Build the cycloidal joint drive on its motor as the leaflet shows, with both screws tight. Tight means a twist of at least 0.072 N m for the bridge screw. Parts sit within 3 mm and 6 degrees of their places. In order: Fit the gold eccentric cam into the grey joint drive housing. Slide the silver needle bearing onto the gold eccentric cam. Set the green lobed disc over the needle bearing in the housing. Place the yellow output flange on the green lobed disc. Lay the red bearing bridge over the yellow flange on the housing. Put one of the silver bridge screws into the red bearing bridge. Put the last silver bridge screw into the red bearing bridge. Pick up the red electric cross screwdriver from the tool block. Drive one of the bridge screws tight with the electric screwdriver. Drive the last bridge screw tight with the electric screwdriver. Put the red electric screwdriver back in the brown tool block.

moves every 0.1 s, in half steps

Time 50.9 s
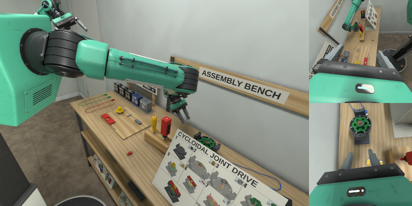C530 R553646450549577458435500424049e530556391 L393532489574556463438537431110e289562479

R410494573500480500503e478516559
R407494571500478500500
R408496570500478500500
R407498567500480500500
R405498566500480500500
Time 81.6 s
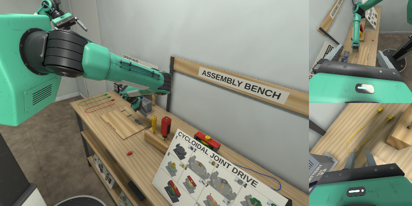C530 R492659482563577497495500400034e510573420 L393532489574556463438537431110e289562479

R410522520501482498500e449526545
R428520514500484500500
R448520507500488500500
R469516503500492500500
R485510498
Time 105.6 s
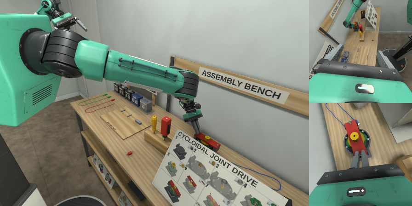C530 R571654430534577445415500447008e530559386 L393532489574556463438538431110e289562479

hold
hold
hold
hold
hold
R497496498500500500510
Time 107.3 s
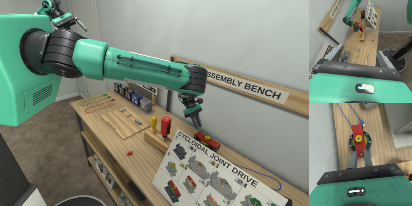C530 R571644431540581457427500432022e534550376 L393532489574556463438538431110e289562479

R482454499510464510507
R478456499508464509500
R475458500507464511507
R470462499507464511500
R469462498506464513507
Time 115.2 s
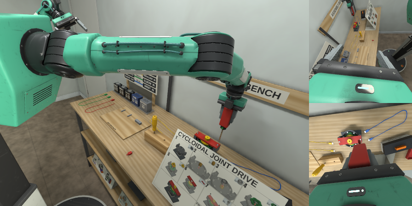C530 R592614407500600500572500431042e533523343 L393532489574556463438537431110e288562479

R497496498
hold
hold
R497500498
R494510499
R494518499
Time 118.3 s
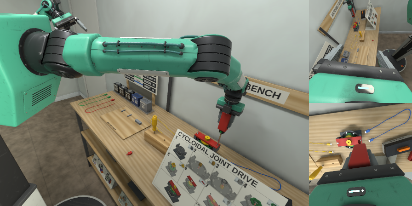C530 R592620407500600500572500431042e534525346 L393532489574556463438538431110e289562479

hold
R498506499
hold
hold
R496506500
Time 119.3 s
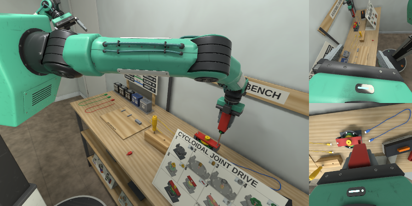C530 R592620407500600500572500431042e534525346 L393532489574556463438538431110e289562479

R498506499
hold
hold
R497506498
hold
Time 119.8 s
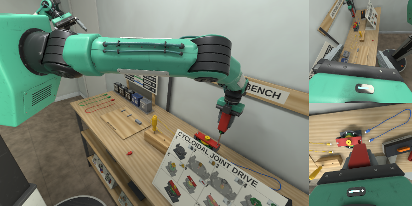C530 R592621407500600500573500431042e534525346 L393532489574556463438538431110e289562479

hold
hold
hold
hold
hold
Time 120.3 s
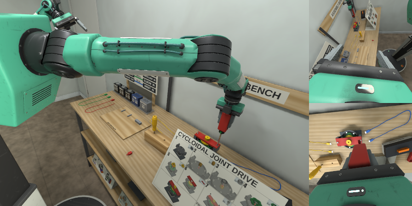C530 R592621407500600500574500432042e534525346 L393532489574556463438538431110e289562479

hold
hold
R498504499500498500500
R498500499500490500500
R497494498
R497488498501496498500
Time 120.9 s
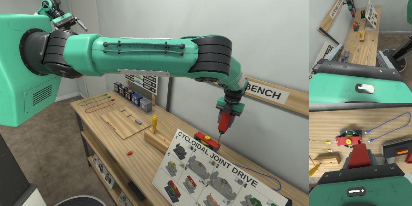C530 R592621408500600499576500435042e534525346 L393532489574556463438537431110e289562479

R497480498
R497472498
hold
R497490498
hold
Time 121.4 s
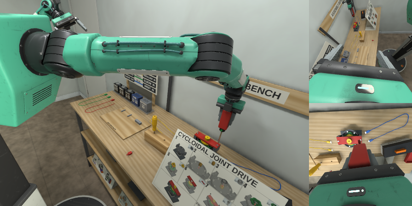C530 R592617408500600500577500436042e533523344 L393532489574556464438538431110e288562479

hold
R497496498
hold
hold
R496494495
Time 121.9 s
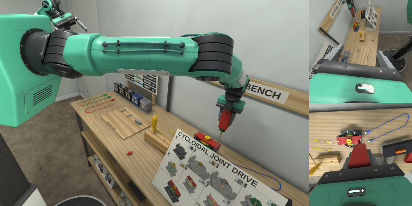C530 R592617408500600500577500436042e533523344 L393532489574556463438537431110e289562479

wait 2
R497496498
hold
R497490498
R497480498
R490468506
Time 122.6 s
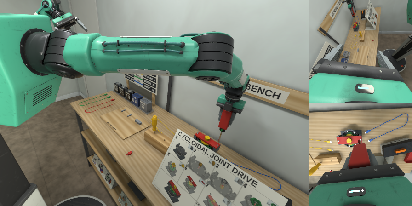C530 R592616407500600500577500436042e533523344 L393532489574556463438537431110e289562479

R477460519500502500500
R460460537502504501500
R446470555502504501500
R438482564500506500500
R435490566500506500500
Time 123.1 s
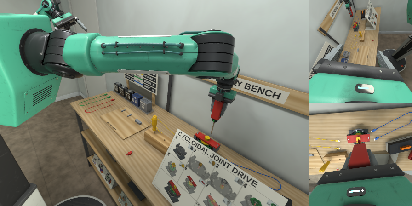C530 R582609418500600500575500433042e533522344 L393532489574556463438537431110e289562479

R439498562
R446506555502504501500
R460514537
R478522518500502500500
R491520504
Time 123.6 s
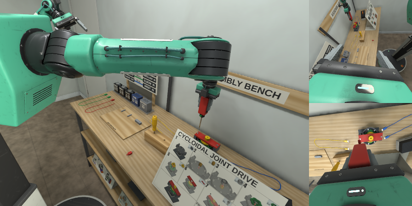C530 R571612431500600500572500431042e535526349 L393532489574556463438537431110e289562479

R497512498
hold
R497496498
hold
hold
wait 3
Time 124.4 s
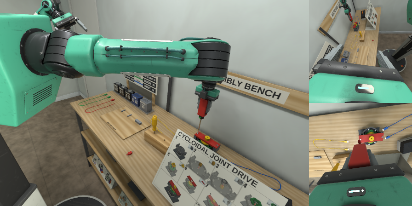C530 R570615431500600500572500431042e535527350 L393532489574556463438537431110e289562479

R497496498
R497502498
R496508500
R497516501
R498518499
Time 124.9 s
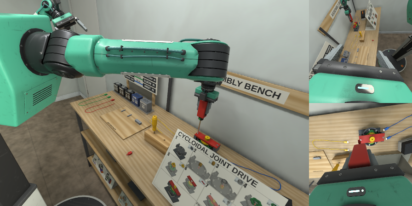C530 R570618431500600500572500431042e535528351 L393532489574556463438537431110e289562479

R498514496
R498508496
R497508498
hold
hold
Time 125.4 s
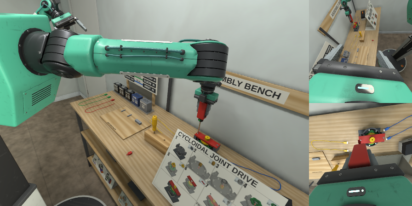C530 R570620431500600500572500431042e535528352 L392532489574556464438538431110e289562479

hold
hold
R497508498
hold
hold
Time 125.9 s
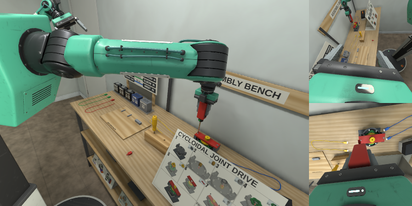C530 R570620431500600500572500431042e535528352 L393532489574556463438538431110e289562479

R497506498
hold
hold
R497506498
hold
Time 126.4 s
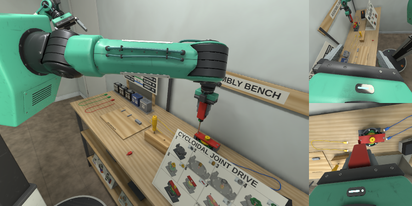C530 R570620431500600500572500431042e535528352 L393532489574556463438538431110e289562479

hold
R497506498
R497508498
hold
R497506498
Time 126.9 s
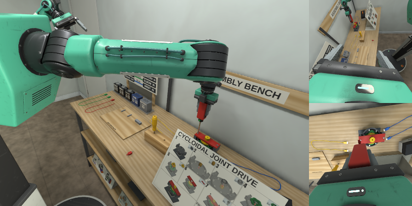C530 R570620431500600500572500431042e535528352 L393532489574556463438538431110e289562479

hold
hold
R497508498
hold
R497506498
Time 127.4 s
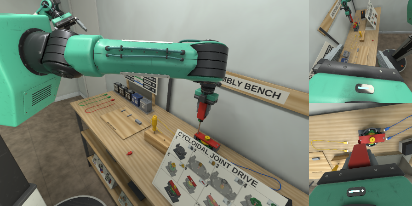C530 R570620431500600500572500431042e535528352 L393532489574556463438538431110e289562479

hold
hold
R497506498
R497508498
hold
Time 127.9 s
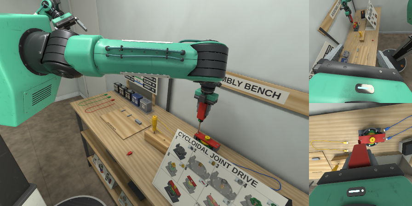C530 R570620431500600500572500431042e535529352 L393532489574556463438538431110e289562479

R497506498
hold
hold
R497506498
R497508498
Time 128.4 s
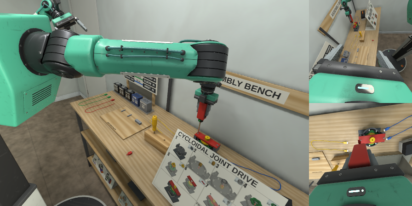C530 R570620431500600500572500431042e535529352 L393532489574556463438538431110e289562479

hold
hold
hold
hold
hold
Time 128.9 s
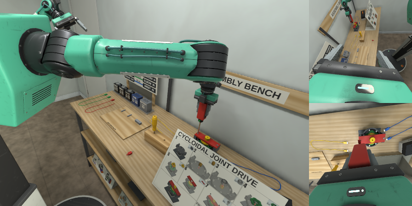C530 R570621431500600500573500431042e535529352 L393532489574556463438538431110e289562479

hold
hold
hold
hold
hold
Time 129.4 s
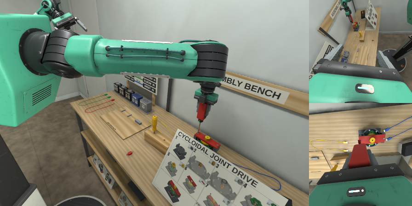C530 R570621431500600500574500432042e535529352 L393532489574556463438538431110e289562479

R497502498500498500500
R497498498500490500500
R497494498500492500500
R497488498
R497478498
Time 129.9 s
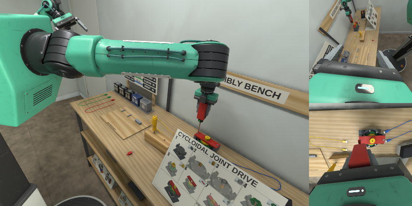C530 R570621431500600500577500437042e535528352 L393532489574556463438537431110e289562479

R497470498
R495470497
hold
hold
hold
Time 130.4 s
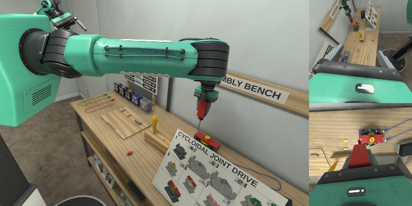C530 R570617431500600500577500436042e535527350 L392532489574556464438538431110e288562479

hold
hold
R499496497
hold
R498496499
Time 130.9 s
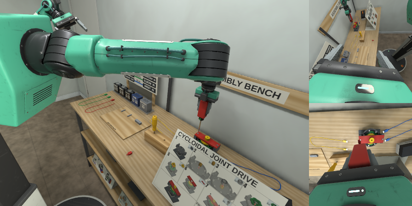C530 R571617431500600500577500436042e535528351 L393532489574556463438538431110e289562479

hold
hold
hold
R497484498
R491472495
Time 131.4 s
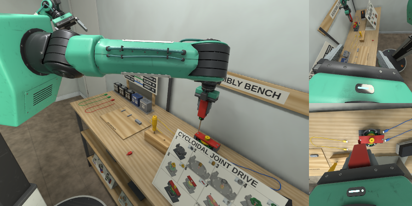C530 R571616431500600500577500436042e535528351 L393532489574556463438537431110e289562479

R470468492
R444474489502502501500
R417488488
R401502483500504500500
R394510481500504500500
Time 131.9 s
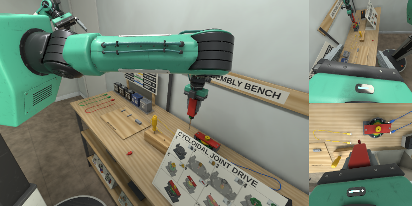C530 R553614428500600500575500434042e533521344 L393532489574556463438537431110e289562479

R395514482499504502500
R398518481499504502500
R401522483
R410522484500504500500
R422522488
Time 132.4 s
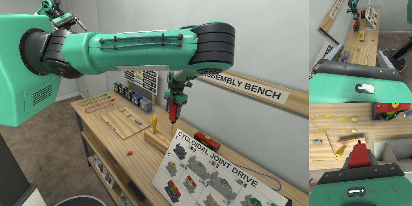C530 R528620424500600500573500432042e532518342 L393532489574556463438537431110e289562479

R440520489501502503500
R458516492501502503500
R478508494
R490504497
hold
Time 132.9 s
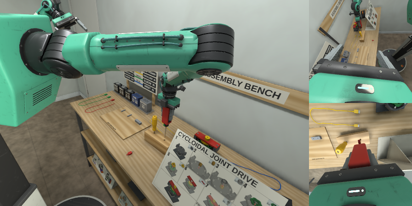C530 R521624423499600500572501431042e533519344 L393532489574556463438537431110e289562479

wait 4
R497494498
hold
hold
hold
R497498498
R497502498
R496510500
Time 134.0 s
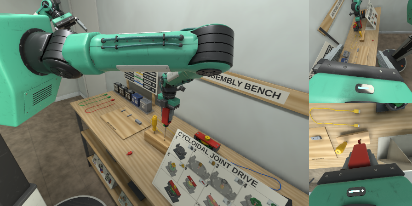C530 R521625423499600500572501431042e533519344 L393532489574556463438537431110e289562479

R496514500
R497518498
R499520497
R499526497
R497530498
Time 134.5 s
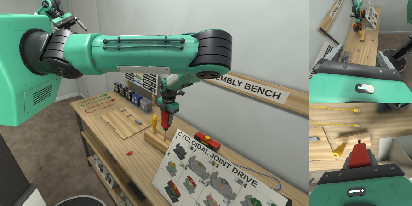C530 R521632423499600500572501431042e534522347 L393532489574556463438537431110e289562479

R497540498
R497546498
R497544498
R497536498
R497522498
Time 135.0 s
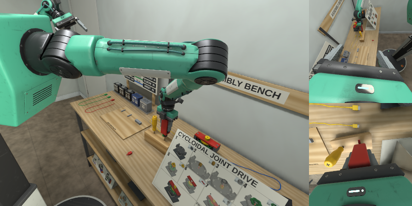C530 R521643423499600500572501431042e535528351 L393532489574556463438537431110e289562479

R497508498
hold
hold
hold
R498498499500500500520
hold
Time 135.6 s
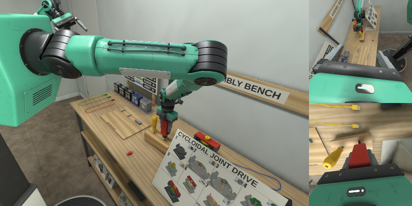C530 R521644423499600500572500431052e535529352 L393532489574556463438537431110e289562479

hold
hold
R498496496
R498488496
R497478498
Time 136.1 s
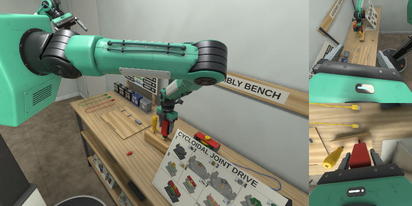C530 R521644423499600500572500431062e535529352 L393532489574556463438537431110e289562479

R498458499
R498440499
R497424498e492476473
R495418502501500498503
R486420520509502492500
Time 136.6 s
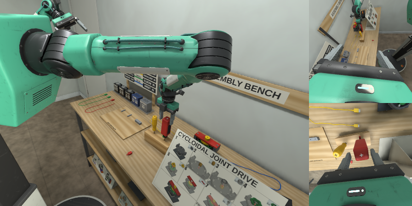C530 R520628423500600500572500431064e533522345 L393532489574556463438537431110e289562479

R476430542516504484513
R465444561522504478500
R460454574524504474512
R458462578525504475500
R457466577525504475500
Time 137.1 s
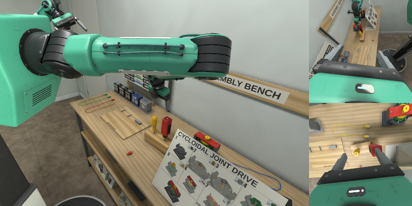C530 R512614439519596519570500428089e534525348 L393532489574556463438537431110e289562479

R459472569523504476500
R464480560519504479500
R473490544516504484500
R480498532511502488500
R488502516
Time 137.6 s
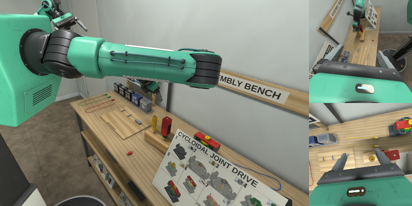C530 R505610454536588533567500426089e536537361 L393532489574556463438537431110e289562479

R495502504502500497500
R498500499
hold
hold
R497498498
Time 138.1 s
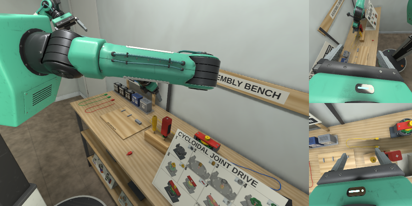C530 R504611455537587533567500426089e536538363 L393532489574556463438538431110e289562479

hold
hold
hold
hold
hold
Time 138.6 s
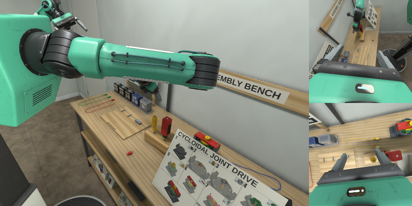C530 R504611455537587533567500426089e536538363 L393532489574556463438537431110e289562479

done
